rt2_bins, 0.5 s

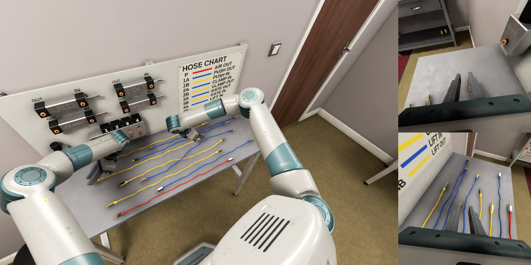R 655 -275 74, 10 -65 -75, -99 -16 1, 24. L 675 309 57, 0 69 -73, 100 -2 -2, 24. Base. Camera 111 124 868, 54 -38 -75, -52 -85 6

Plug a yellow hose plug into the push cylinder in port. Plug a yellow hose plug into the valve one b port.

0 140 118 117 121 126 115 207 135 127 125 130 127 132 207 128 128 128
